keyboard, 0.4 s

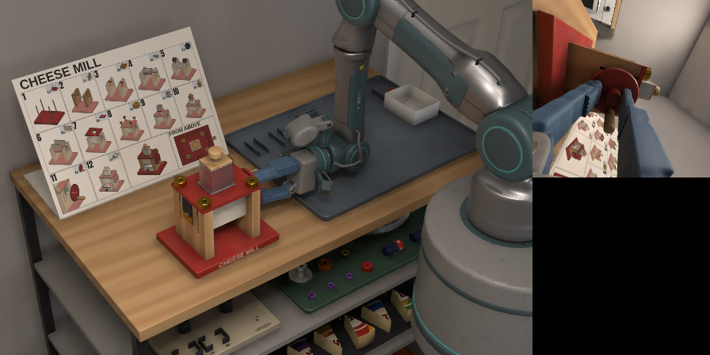R -13 1056 1436, -79 -11 -60, 9 -99 6, 32. Base. Camera 1165, 0 59 81, 100 -1 0

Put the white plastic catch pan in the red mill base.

> d11 r1 w8
